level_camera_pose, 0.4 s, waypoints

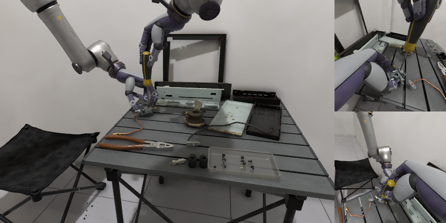R -59 135 670, -31 95 -7, -46 -8 88, 18, tips 14 34 136, 24 69 139, 6 68 137, -11 28 71. L -82 297 710, 19 78 -60, -95 0 -31, 30, tips 17 -29 136, 24 -73 137, 5 -79 137, -11 -28 70. Camera 320, 0 40 91, 100 1 0
R485534418469595493454492588018t500500500i500500500m500500500r500500500 L479574428519578440405500469030t500500500i500500500m500500500r500500500

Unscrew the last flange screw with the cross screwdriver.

R485530418466594502477489597004t501525491i500487496m500487494 L479575427519578441405500470015t496480494i501504499m499517494
